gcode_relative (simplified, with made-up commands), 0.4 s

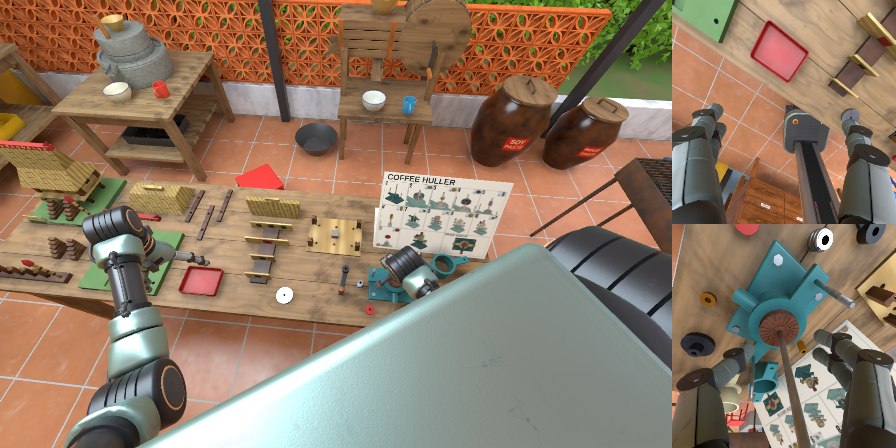R 316 -346 879, 18 -25 -95, 98 16 14, 65, tips 0 -42 146, 12 40 146, -12 40 147. L 545 237 1011, 0 0 -100, 0 -100 0, 126, tips 0 75 145, 12 -74 147, -12 -74 147. Base. Head -26 57. Camera 116 -31 1680, 48 -23 -84, -44 -90 0

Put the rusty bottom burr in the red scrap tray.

T1 G91 G1 X0.5 Y-9.1 Z-10.4 A-3.7 B2.9 C3.3 S65.2
